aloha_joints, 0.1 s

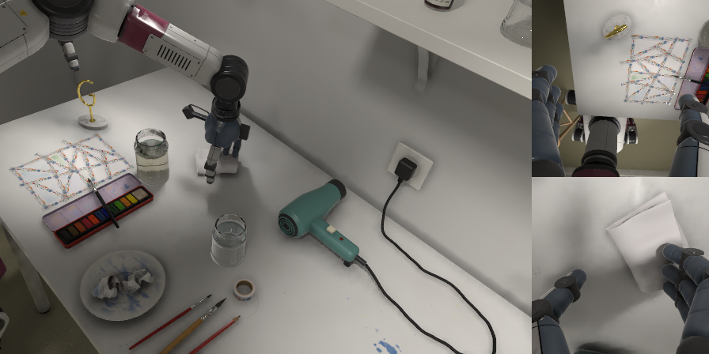R joints 136 -11 -52 72 -119 69 103, 708 -391 784, -2 5 -100, 88 47 1, 83, tips 0 -47 145, 23 52 145, 0 53 146, -23 57 146. L joints 148 7 84 94 120 87 -6, 527 -57 978, 0 0 -100, 0 -100 0, 126, tips 0 76 145, 23 -74 147, 0 -74 147, -23 -74 147. Torso joints 68. Camera 174 -947 1481, 58 45 -68, 69 -71 13
[2.581, 0.130, 1.467, 1.637, 2.092, 1.512, -0.106, 1.00, 0.000, 0.076, 0.145, 0.023, -0.074, 0.147, 0.000, -0.074, 0.147, -0.023, -0.074, 0.147, 2.374, -0.194, -0.914, 1.265, -2.077, 1.196, 1.794, 0.66, 0.000, -0.047, 0.145, 0.023, 0.052, 0.145, 0.000, 0.053, 0.146, -0.023, 0.057, 0.146, 0.068]

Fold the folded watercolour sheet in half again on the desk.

[2.576, 0.130, 1.465, 1.637, 2.091, 1.509, -0.108, 1.00, 0.000, 0.076, 0.145, 0.023, -0.074, 0.147, 0.000, -0.074, 0.147, -0.023, -0.074, 0.147, 2.400, -0.232, -0.936, 1.292, -2.097, 1.218, 1.810, 0.61, 0.000, -0.048, 0.145, 0.023, 0.047, 0.147, 0.000, 0.046, 0.147, -0.023, 0.047, 0.147, 0.068]
